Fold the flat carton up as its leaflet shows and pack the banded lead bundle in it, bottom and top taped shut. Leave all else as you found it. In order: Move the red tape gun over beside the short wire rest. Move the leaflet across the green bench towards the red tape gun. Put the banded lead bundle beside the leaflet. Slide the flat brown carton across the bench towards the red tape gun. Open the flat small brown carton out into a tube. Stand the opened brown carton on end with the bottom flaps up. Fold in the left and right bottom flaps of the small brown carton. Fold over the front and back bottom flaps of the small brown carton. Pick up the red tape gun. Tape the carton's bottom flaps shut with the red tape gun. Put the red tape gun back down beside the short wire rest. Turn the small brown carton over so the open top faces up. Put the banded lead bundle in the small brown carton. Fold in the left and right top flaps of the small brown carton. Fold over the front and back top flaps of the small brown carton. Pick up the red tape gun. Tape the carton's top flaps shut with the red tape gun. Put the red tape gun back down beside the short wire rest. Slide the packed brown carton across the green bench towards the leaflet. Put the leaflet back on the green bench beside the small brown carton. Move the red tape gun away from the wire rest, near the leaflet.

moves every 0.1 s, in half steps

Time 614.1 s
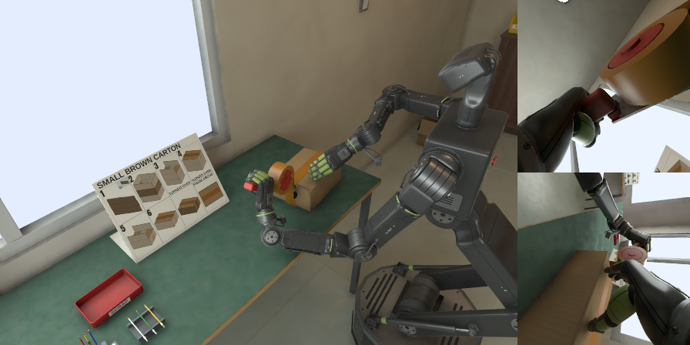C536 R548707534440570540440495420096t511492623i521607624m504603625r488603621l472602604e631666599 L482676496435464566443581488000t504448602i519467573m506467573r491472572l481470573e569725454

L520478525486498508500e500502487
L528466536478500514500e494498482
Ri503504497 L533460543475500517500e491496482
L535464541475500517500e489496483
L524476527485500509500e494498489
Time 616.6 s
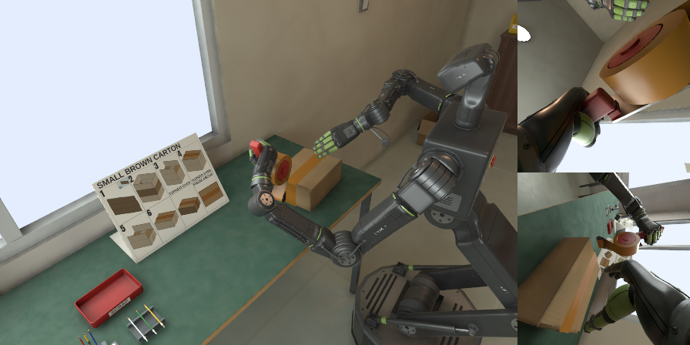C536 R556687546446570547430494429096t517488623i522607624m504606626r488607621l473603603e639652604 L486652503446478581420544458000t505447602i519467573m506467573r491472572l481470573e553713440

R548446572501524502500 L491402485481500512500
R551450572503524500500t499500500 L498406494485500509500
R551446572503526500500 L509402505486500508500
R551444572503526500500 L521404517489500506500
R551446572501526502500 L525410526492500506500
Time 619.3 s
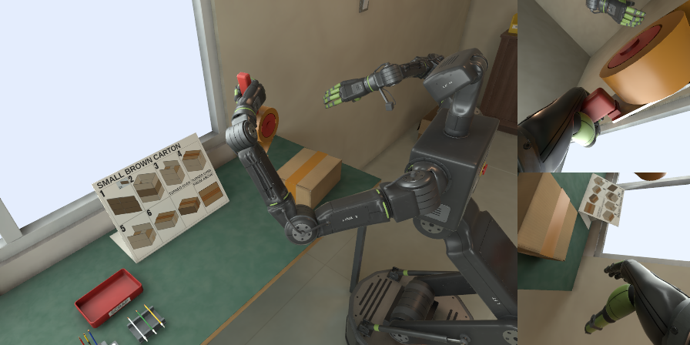C536 R570657577475565571405498468096t515488623i521606624m504606626r488607621l473603603e670640604 L478608501448487584416526452000t505447602i519467573m506467573r491472572l481470573e523674435

B492464505
hold
hold
hold
hold
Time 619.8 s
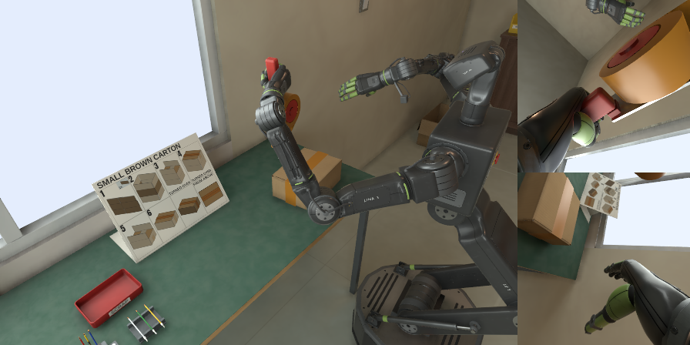C536 R586658589473567569405493469096t515488623i521606624m504606625r488607621l473603603e678640611 L496603515449486585415522452000t505447602i519467573m506467573r491472572l481470573e532674441

hold
hold
hold
hold
hold
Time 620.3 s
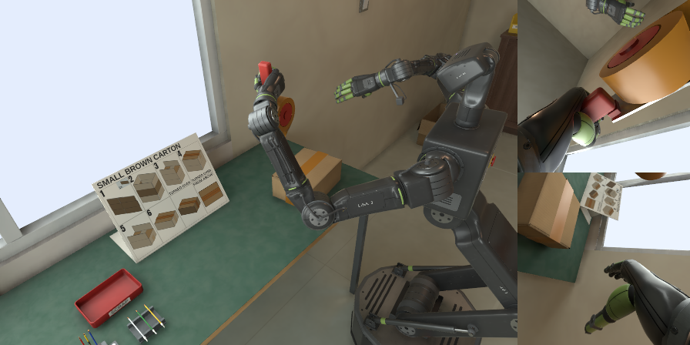C536 R584659589473567569405494469096t515488623i521606624m504606625r488607621l473603603e677640610 L495603515449487585415521452000t505447602i519467573m506467573r491472572l481470573e530674440

R495496491 L494500489 B500501500
hold
hold
hold
hold
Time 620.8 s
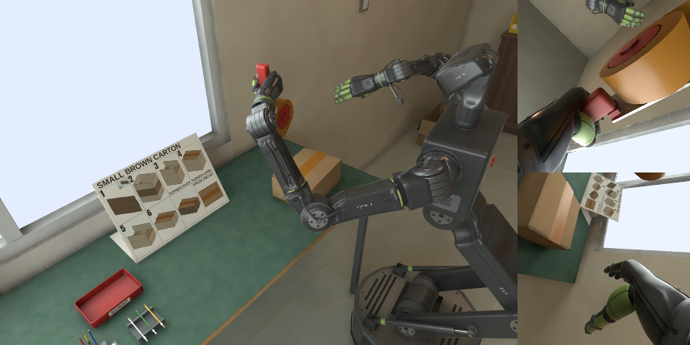C536 R583658588473567569405494469096t515488623i521606624m504606625r488607621l473603603e677640610 L493604513449487585415522452000t505447602i519467573m506467573r491472572l481470573e530674439

hold
hold
R502498499
L506500501499496496500
L522510508496482482500
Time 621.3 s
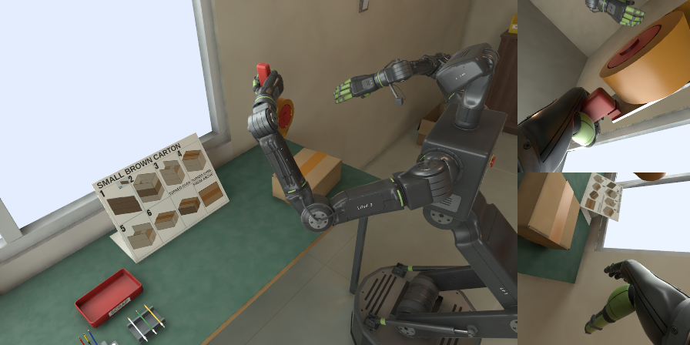C536 R583659588473567569405494469096t515488623i521606624m504606625r488607621l473603603e677640610 L494604513446488583417524450000t505447602i519467573m506467573r491472572l481470573e530674439

L539522515494470469500
L551528516495464464500
L552528515497464464500
L549528518497464464500e503496478
L545528518496464462500
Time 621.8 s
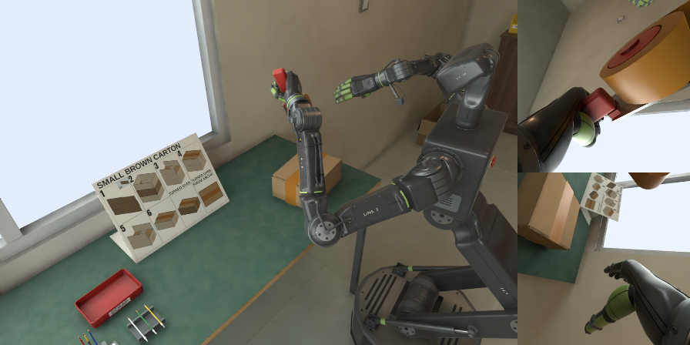C536 R583658588473567569405494469096t515488623i521606624m504606625r488607621l473603603e677640610 L504613517423509564445541427000t505447602i519467573m506467573r491472572l481470573e533677427

L543526520496462462500
L544526517498462461500
L542526515498462461500
L542526515498462461500
L541524516498462461500
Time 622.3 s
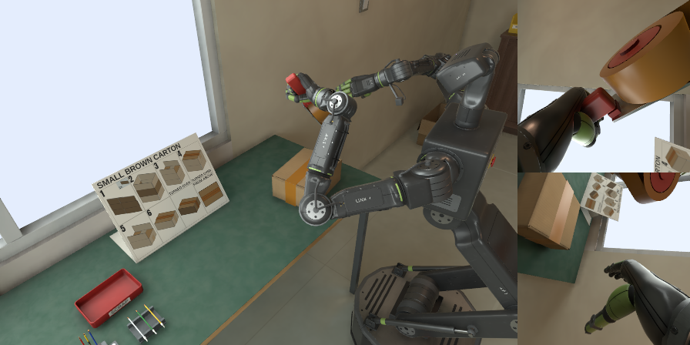C536 R583659588473567569405494469096t515488623i521606624m504606625r488607621l473603603e677640610 L515623522414541531493551414000t505447602i519467573m506467573r491472572l481470573e530672442

L539524515496462462500
L535528509496460462500
L526532498499460466500e506478573
L515532486501462469500e503476540
L504532476501462472500e489432473
